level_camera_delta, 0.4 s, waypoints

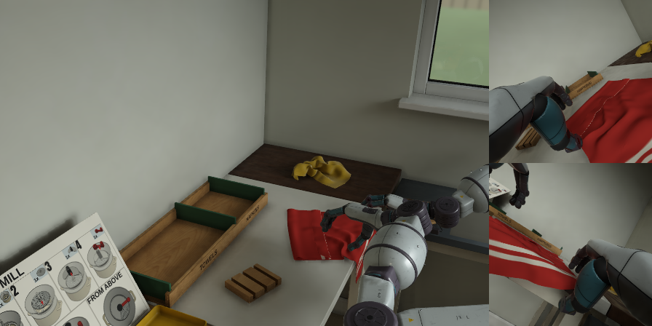R 465 968 1688, -66 71 25, -66 -71 26, 72, tips 21 12 153, 29 104 154, 6 104 154. L 308 885 1451, -44 86 25, 75 51 -42, 73, tips 21 -11 153, 30 -104 155, 6 -105 154. Base. Camera 1803, 1 41 91, 100 -1 0

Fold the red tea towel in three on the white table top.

R495490502500500500501t500499500i500500500m500500500 L423501516493495487500t500501500i500499500m500500500 B500500500
